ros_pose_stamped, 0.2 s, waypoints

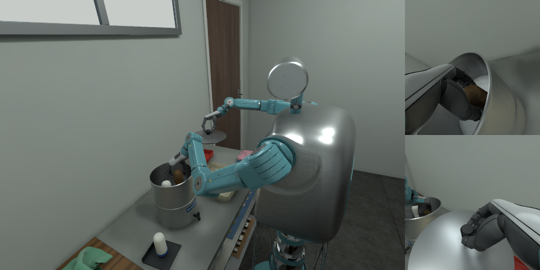R 570 -177 370, -16 58 -80, 92 37 9, 22, tips 15 27 124, 21 67 125, 4 60 125. L 567 129 232, 0 0 -100, -63 -77 0, 51, tips 15 -13 124, 22 -79 126, 4 -78 125. Base. Camera -117 722 851, 58 -71 -41, -79 -60 -9
right_pose: {position: {x: 0.5699, y: -0.1773, z: 0.3703}, orientation: {x: -0.519, y: -0.794, z: -0.211, w: 0.236}}
right_gripper: {position: 0.0219}
right_thumb: {thumb_x: 0.0148, thumb_y: 0.0268, thumb_z: 0.1242}
right_index: {index_x: 0.0212, index_y: 0.0668, index_z: 0.1251}
right_middle: {middle_x: 0.0043, middle_y: 0.0605, middle_z: 0.1249}
left_pose: {position: {x: 0.5668, y: 0.1290, z: 0.2320}, orientation: {x: -0.942, y: 0.336, z: 0.001, w: 0.001}}
left_gripper: {position: 0.0509}
left_thumb: {thumb_x: 0.0147, thumb_y: -0.0127, thumb_z: 0.1243}
left_index: {index_x: 0.0218, index_y: -0.0790, index_z: 0.1256}
left_middle: {middle_x: 0.0035, middle_y: -0.0784, middle_z: 0.1251}
base: {forward: 0.0000, left: 0.0000, turn_left: 0.000}

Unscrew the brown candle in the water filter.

right_pose: {position: {x: 0.5697, y: -0.1775, z: 0.3712}, orientation: {x: -0.519, y: -0.794, z: -0.211, w: 0.236}}
right_gripper: {position: 0.0071}
right_thumb: {thumb_x: 0.0163, thumb_y: 0.0362, thumb_z: 0.1221}
right_index: {index_x: 0.0207, index_y: 0.0607, index_z: 0.1237}
right_middle: {middle_x: 0.0040, middle_y: 0.0579, middle_z: 0.1237}
left_pose: {position: {x: 0.5657, y: 0.1297, z: 0.2320}, orientation: {x: -0.832, y: 0.554, z: 0.000, w: 0.002}}
left_gripper: {position: 0.0605}
left_thumb: {thumb_x: 0.0147, thumb_y: -0.0097, thumb_z: 0.1243}
left_index: {index_x: 0.0208, index_y: -0.0840, index_z: 0.1256}
left_middle: {middle_x: 0.0036, middle_y: -0.0834, middle_z: 0.1251}
